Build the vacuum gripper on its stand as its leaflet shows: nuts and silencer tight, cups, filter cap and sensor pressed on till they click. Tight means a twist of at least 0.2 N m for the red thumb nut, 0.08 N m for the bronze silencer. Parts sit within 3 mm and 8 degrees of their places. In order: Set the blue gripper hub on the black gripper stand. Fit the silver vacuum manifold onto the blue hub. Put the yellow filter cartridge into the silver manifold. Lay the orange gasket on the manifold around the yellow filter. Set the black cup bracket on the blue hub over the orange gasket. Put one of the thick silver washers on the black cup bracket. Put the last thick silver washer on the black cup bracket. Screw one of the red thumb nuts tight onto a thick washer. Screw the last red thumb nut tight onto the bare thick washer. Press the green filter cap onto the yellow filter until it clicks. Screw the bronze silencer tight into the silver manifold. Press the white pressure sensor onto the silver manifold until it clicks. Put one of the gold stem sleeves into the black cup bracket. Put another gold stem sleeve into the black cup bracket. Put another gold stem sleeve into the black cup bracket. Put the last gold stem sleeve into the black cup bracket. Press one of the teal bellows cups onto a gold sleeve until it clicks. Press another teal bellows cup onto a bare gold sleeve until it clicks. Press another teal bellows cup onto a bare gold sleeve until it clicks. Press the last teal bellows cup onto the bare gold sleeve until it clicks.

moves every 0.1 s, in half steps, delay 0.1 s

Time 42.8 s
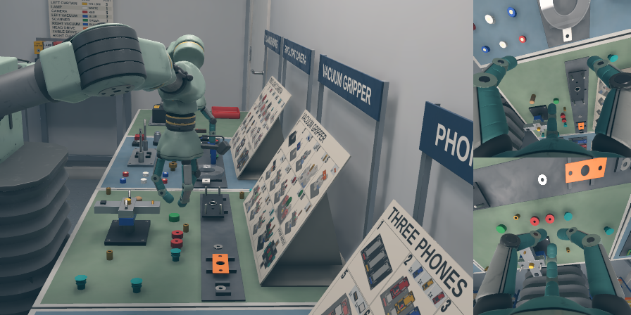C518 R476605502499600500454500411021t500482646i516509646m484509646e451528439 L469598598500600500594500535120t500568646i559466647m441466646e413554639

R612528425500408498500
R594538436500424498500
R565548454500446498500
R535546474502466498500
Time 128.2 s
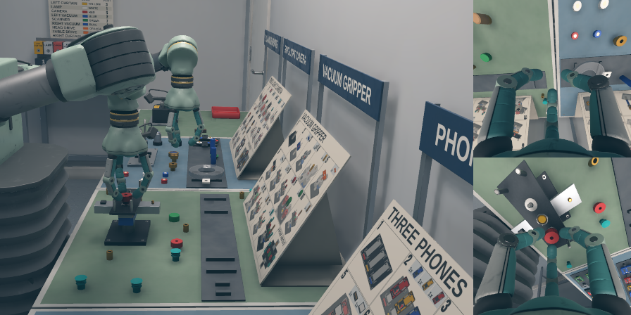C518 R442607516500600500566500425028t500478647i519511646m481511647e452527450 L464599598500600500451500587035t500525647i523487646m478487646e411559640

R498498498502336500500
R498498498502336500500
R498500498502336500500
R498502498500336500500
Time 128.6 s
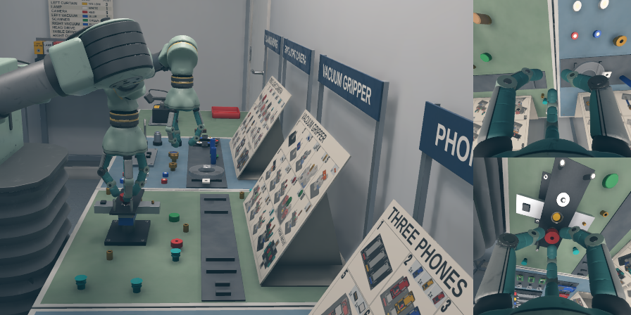C518 R442607517500600500600500503028t500478647i519511646m481511647e451525450 L464599598500600500451500587035t500525647i523487646m478487646e411559640

R498506498500346500500
R498504498500386500500
R498502498500434500500
R498498498500472500500
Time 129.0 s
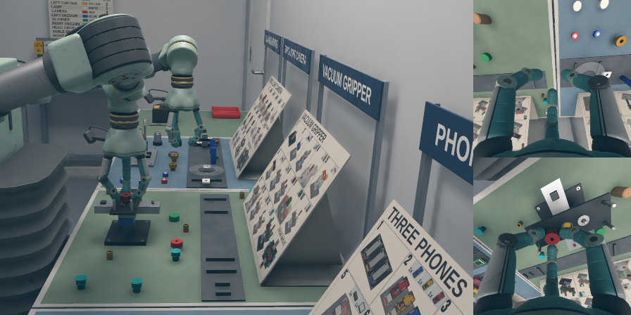C518 R442608517500600500568500573028t500478647i519511646m481511647e451524451 L464599598500600500451500587035t500525647i523487646m478487646e411559640

hold
R498498498
hold
hold
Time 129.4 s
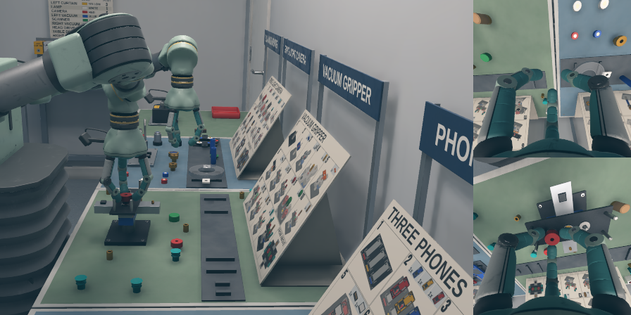C518 R442608517500600500565500576028t500478647i519511646m481511647e451524451 L464599598500600500451500587035t500525647i523487646m478487646e411559640

Rt500506500i496498500m505498500
hold
Rt500506500i496498500m505498500
R498498498500508500500t500502499i499499499m502499499
R498498498500546500500t500506497i494496497m507496496
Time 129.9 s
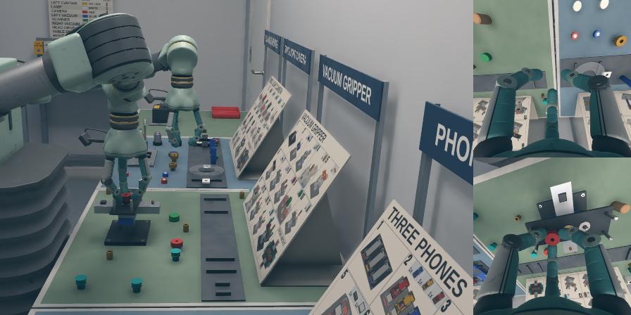C518 R442608516500600500565500576022t500481648i517510647m484510647e451524451 L464599598500600500451500587035t500525647i523487646m478487646e411559640

R498498498500590500500t500510495i489493494m512492493
R498498498500626500500t500512494i486492493m514491492
R498498498500642498500m512491493
R498498498500648498500
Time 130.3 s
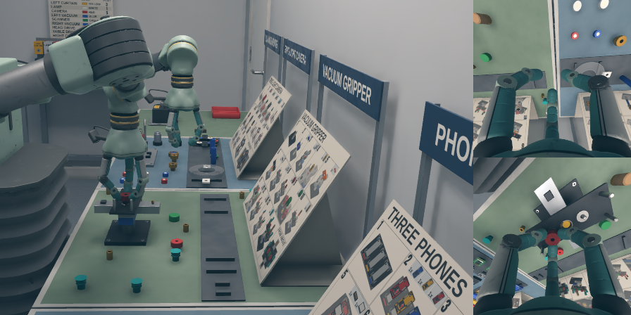C518 R442608516499600500595501531020t500482647i517509646m485510646e451526451 L464599598500600500451500587035t500525647i523487646m478487646e411559640

R498498498500650498500
R498496498500652500500
R500496498500652500500e504510496
R500496498500652500500
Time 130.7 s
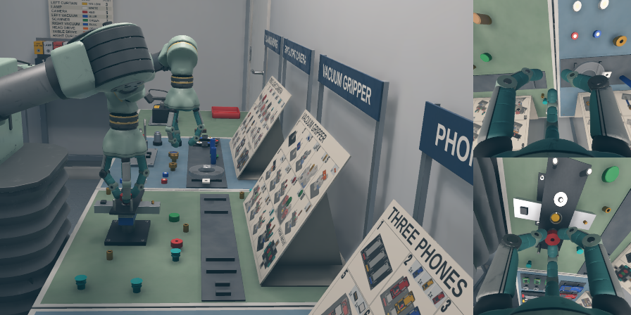C518 R441608517500600500588500453020t500482647i517509646m485509646e452528450 L464599598500600500451500587035t500525647i523487646m478487646e411559640

R500498496500652500500
R498498496500652498500
R498496496500652498500
R498496498500652500500i486494493m512491493
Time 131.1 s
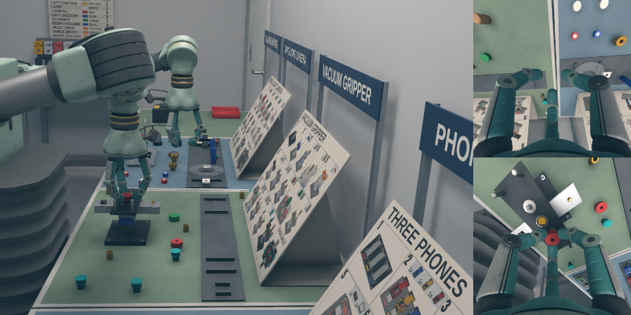C518 R442608516500600500517500402020t500482647i516509646m485509646e453530450 L464599598500600500451500587035t500525647i523487646m478487646e411559640

R498496498500652500500
R498496498500652500500
R498496498500652500500
R498496496500652500500
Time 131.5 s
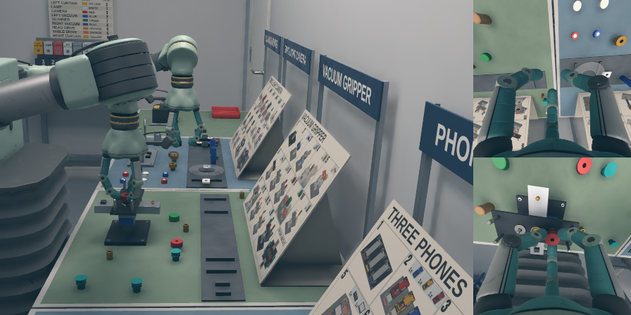C518 R442608517500600500440500420020t500482647i516509646m485509646e454533449 L464599598500600500451500587035t500525647i523487646m478487646e411559640

R498496496500652500500
R498496496500652500500
R498496496498652500500
R498496498498652500500
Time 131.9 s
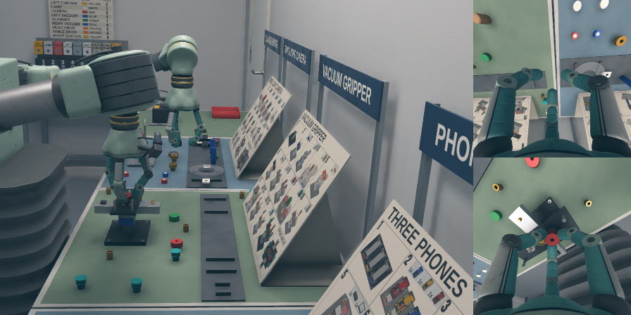C518 R442608517500600500401500488020t500482647i516510646m484509646e455537448 L464599598500600500451500587035t500525647i523487646m478487646e411559640

R498496498498652500500
R496496498500652500500
R498496496500652500500
R498496496500652500500
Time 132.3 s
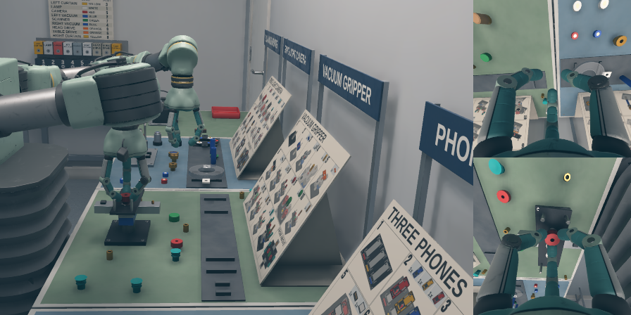C518 R442608517500600500417500555020t500482646i516510646m485509646e456542448 L464599598500600500451500587035t500525647i523487646m478487646e411559640

R498496496500652500500
R498496498500652500500
R498496498500644498500
R498496498500606500500
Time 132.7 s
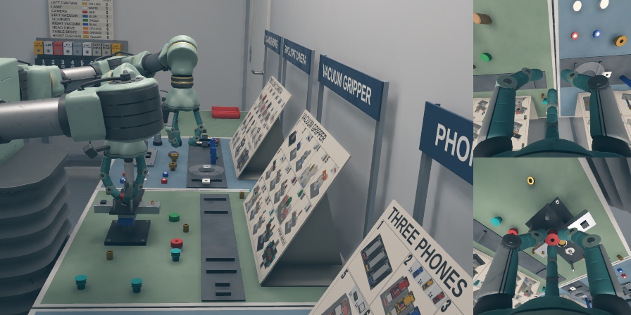C518 R442608517500600500491500600020t500483646i516510646m485509646e457548448 L464599598500600500451500587035t500525647i523487646m478487646e411559640

R498496498500562500500
hold
hold
hold
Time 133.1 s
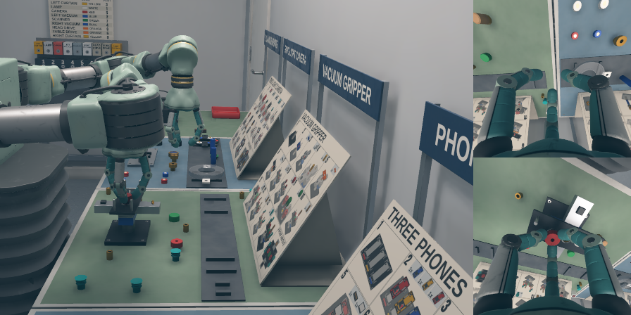C518 R442608517500600500510500600020t500483646i516510646m485509646e457550448 L464599598500600500451500587035t500525647i523487646m478487646e411559640

hold
Rt500506498i493496497m506495497
Rt500501500i499500500m501500500
Rt500499500i501501500m499501500
R498496498500492500500t500498500i502501500m498501500
R498492498500452500500t500498499i502501499m498501499
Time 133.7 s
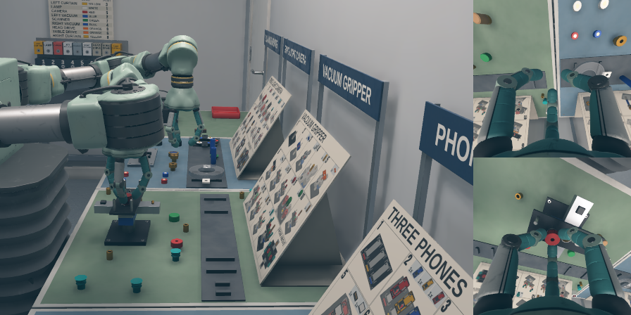C518 R442608516500600500510500600023t500481647i517511647m483510647e457550448 L464599598500600500451500587035t500525647i523487646m478487646e411559640

R496488498500404498500t500498499
R496488500500366498500
R496492500500346498500t500499500m499500500
R498496500500340500500i500500501
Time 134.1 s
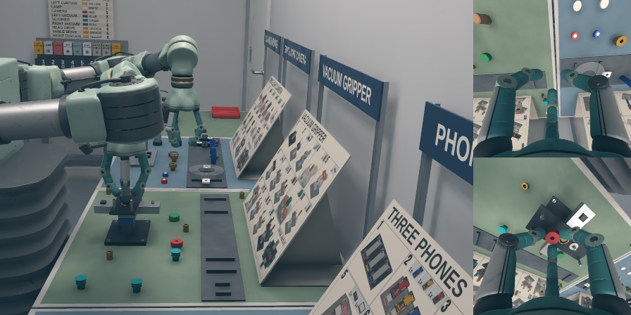C518 R441607517500600500453500588027t500479646i519511646m482511646e456545448 L464599598500600500451500587035t500525647i523487646m478487646e411559640

R498498498500338500500m499500501
R498498498500338500500
R498498496500338500500t500499500
R498498498500338500500
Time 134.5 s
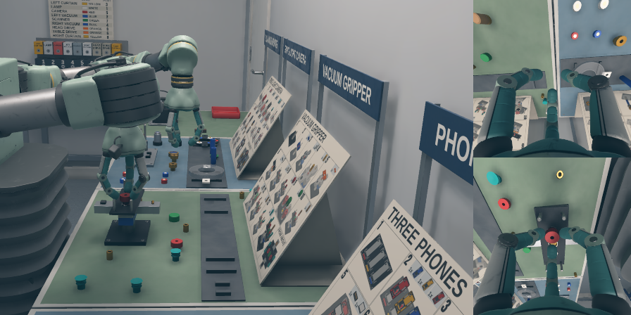C518 R442607517500600500405500532028t500478646i519511647m481511647e455539449 L464599598500600500451500587035t500525647i523487646m478487646e411559640

R498496498500338500500
R498496498500338500500i501500500
R498496498500338500500
R498498496500338500500
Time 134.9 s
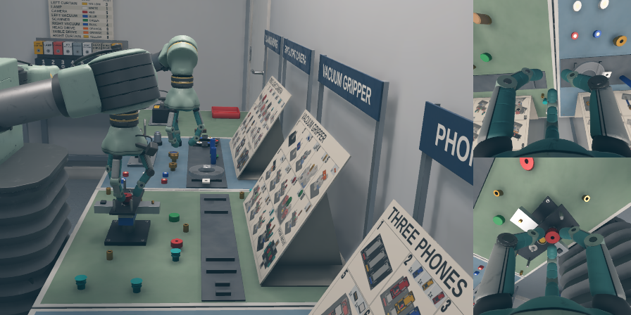C518 R442606517500600500414500449029t500477646i519511647m481511647e454534449 L464599598500600500451500587035t500525647i523487646m478487646e411559640

R498498498500338500500
R498498498500338500500
R498498498500338500500
R498498498500338500500
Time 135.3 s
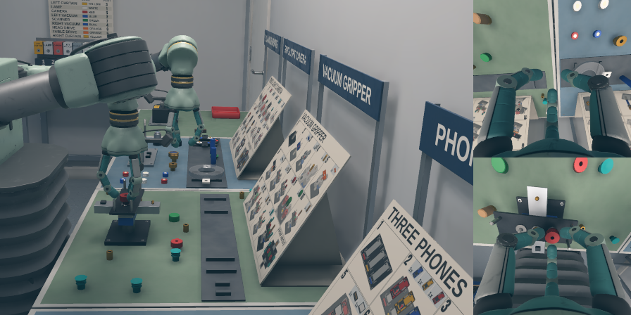C518 R442607517500600500484500401029t500477646i520511647m481511647e453530450 L464599598500600500451500587035t500525647i523487646m478487646e411559640

R498498498500338500500
R498498498500338500500
R498498496500338500500
R498498496500336500500
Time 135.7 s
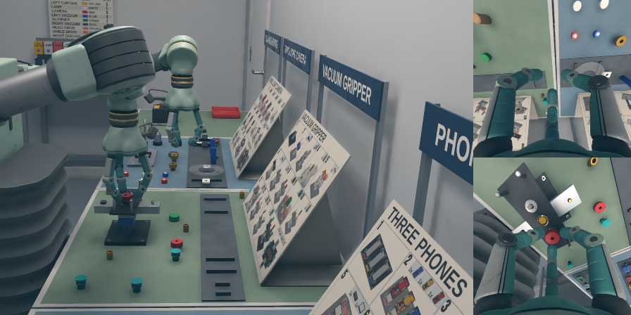C518 R442607517500600500572499431029t500477646i520511647m481511647e452527451 L464599598500600500451500587035t500525647i523487646m478487646e411559640

R498500498500336500500
R498504498500338500500
R498506498500346502500
R498506498500386502500
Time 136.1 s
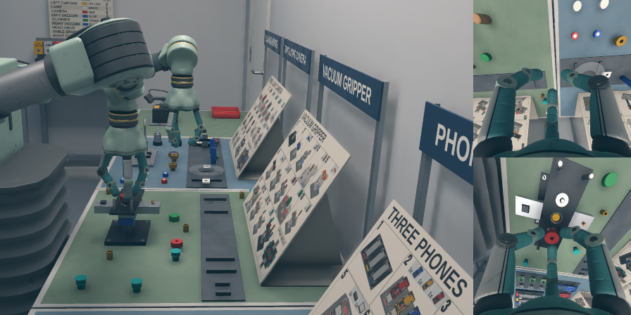C518 R441607517500600500599500510029t500477646i520511647m481511647e451525451 L464599598500600500451500587035t500525647i523487646m478487646e411559640

R498502498500432500500
R498500498
hold
hold
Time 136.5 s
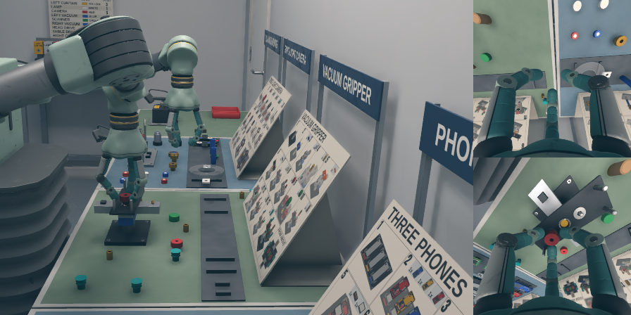C518 R442608517500600500592500539029t500477646i520511647m481511647e451525451 L464599598500600500451500587035t500525647i523487646m478487646e411559640

hold
Rt500504501i495497500m505497500
hold
R498498498500502500500t500505500i495497500m505497500
R498498498500508500500t500501499i495497499m501500499
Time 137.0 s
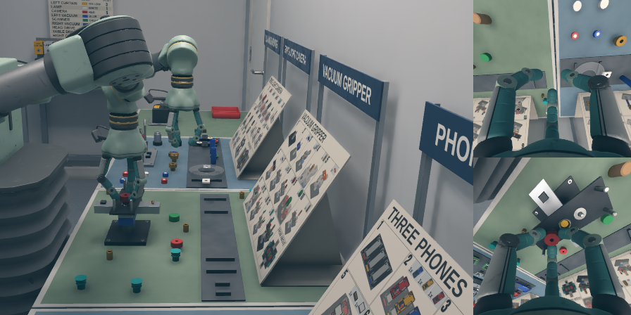C518 R442608517500600500592500539023t500480647i517510647m483510648e451525451 L464599598500600500451500587035t500525647i523487646m478487646e411559640

R498498498500542500500t500509496i490494495m511494494
R498498498500580500500t500516492i481489488m521488487
R498498498500612500500t500517492i481489488
R498496498500628500500i481490488
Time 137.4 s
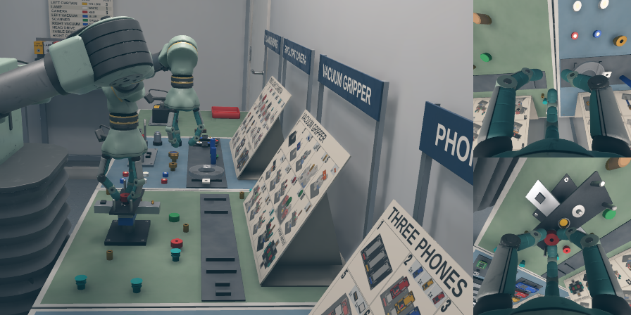C518 R442608517500600500600500508019t500482646i515508646m485509646e451526451 L464599598500600500451500587035t500525647i523487646m478487646e411559640

R498496498500634500500i481491489m519488489
R498496498500636498500
R498496498500638498500i480490488m520487488
R498498496500638498500t500518491i477489486m522485486
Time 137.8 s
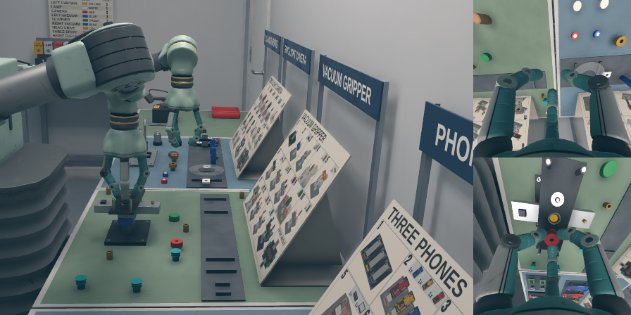C518 R442608517500600499586500448019t500482646i515508646m485509646e452528451 L464599598500600500451500587035t500525647i523487646m478487646e411559640

R498498496502638500500t500521489i475487483m525484483
R498496498502634500500i474487482m526483482
R498496498502624498500
R498496498500612498500t500519490i477488485m524485484
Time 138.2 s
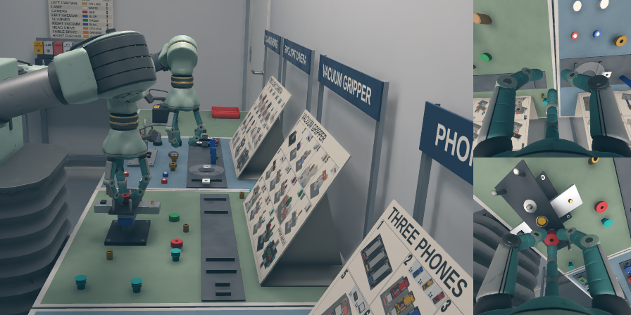C518 R441608517500600500521500402019t500482646i514508646m485509646e453531450 L464599598500600500451500587035t500525647i523487646m478487646e411559640

R498496498500604500500t500518491i478489486m522486486
R498496498500598500500t500515493i482491489m519488489
R498496498500598500500
R498498498500596500500
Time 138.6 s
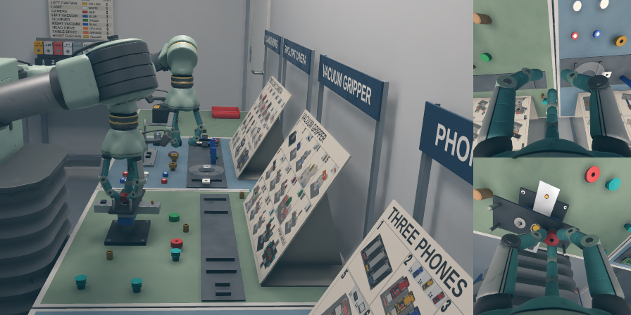C518 R441608517500600500468500405019t500482646i515508646m484509647e454533450 L464599598500600500451500587035t500525647i523487646m478487646e411559640

R498498498500596500500i481491489
R498496498500596498500
R498496498500596498500
R498496498500596498500
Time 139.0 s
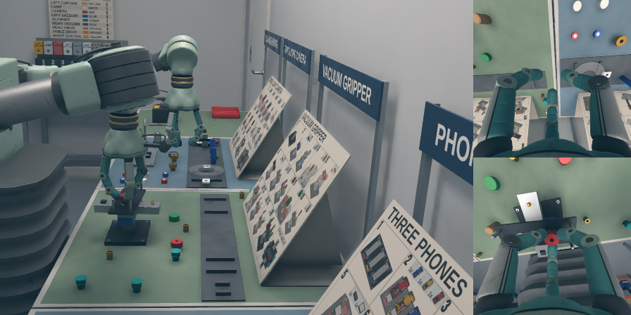C518 R441608517500600500425500434019t500482646i515508646m485510647e455536449 L464599598500600500451500587035t500525647i523487646m478487646e411559640

R498498498500596500500
R500496498500596500500m518486489
R498496498500596500500t500516492i479491487m519485487
R498496498500596500500t500518491i476489485m522483485
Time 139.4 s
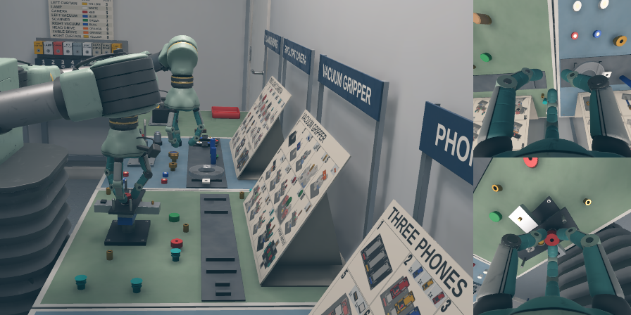C518 R441608517500600500404500473019t500482646i515508646m485510647e455539449 L464599598500600500451500587035t500525647i523487646m478487646e411559640

R498496498500596498500t500520489i474488483m524482483
R498496498500596498500t500521489i473488482m525481482
R500496498500596498500
R500496498500596500500i472489482m524480482
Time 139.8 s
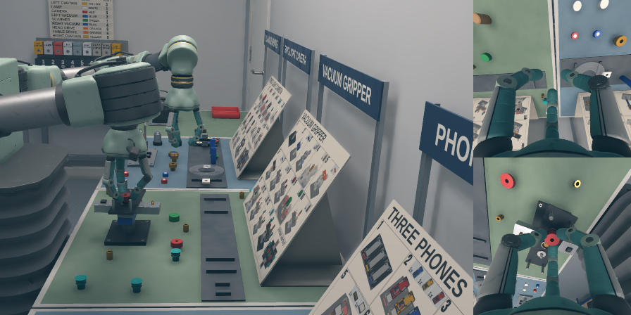C518 R441608517500600499403500523019t500482646i516507646m486510646e456542449 L464599598500600500451500587035t500525647i523487646m478487646e411559640

R500496496500598500500
R498496496502594500500
R498496498500578498500i470492482m521477483
R498496498500560498500i470494482m520475482
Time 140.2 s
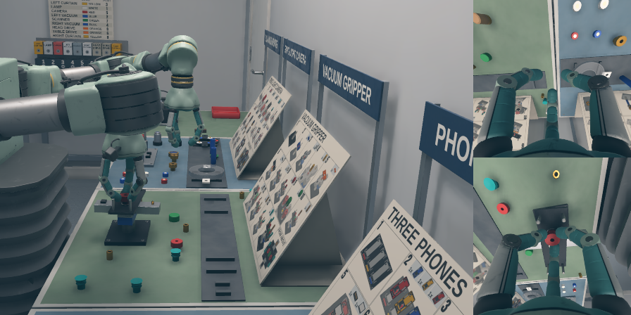C518 R441608517500600500426500567019t500483646i516504646m488514646e457545448 L464599598500600500451500587035t500525647i523487646m478487646e411559640

R500496500500544500500i470497483m519472482e500502504
R500496500500536500500
R500496498500534500500i469499483m518470481
R500496498500532500500
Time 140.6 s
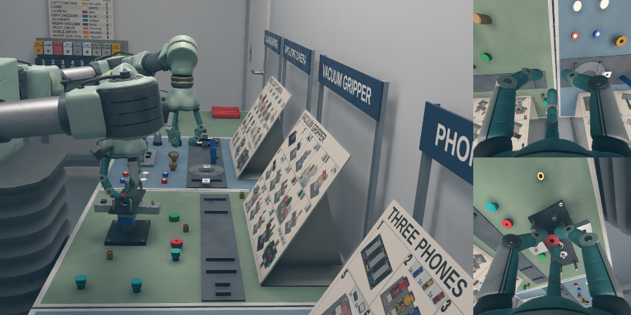C518 R441608517500600499447501585018t500483646i516503646m488515646e457546449 L464599598500600500451500587035t500525647i523487646m478487646e411559640

R500496498502534500500t501520489i469500483m517469481
R498498498500498500500t501520489i469501484m517468481
hold
Rt501520488i469502483m516467480
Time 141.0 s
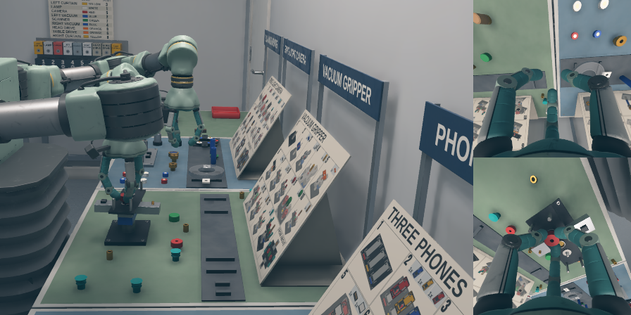C518 R441608517500600500454500589018t500483646i516504646m488514646e457546449 L464599598500600500451500587035t500525647i523487646m478487646e411559640

R500498498t501520489m517467480
Rt501522489i474495485
Rt501523488i490487493
Rt500517491i502484499m521502490
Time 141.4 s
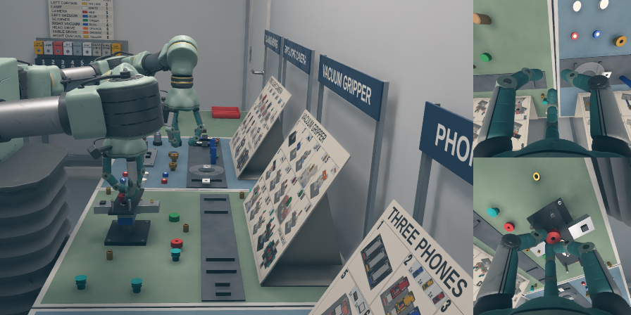C518 R442608516500600499450501587009t500489644i489507633m490491639e457546448 L465599598500600500451500587035t500525647i523487646m478487646e411559640

R496498498500500500500m521503491
Rt500516491i501489499
Rt500517491i500488498m522501490
Rt500518490i498488497m523500489
